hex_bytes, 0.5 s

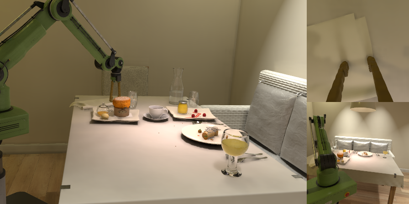R -236 481 2138, 0 100 -1, 79 0 61, 48. Camera 499, 1 22 98, 100 -6 0

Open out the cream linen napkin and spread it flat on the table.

7F680C818800800800926
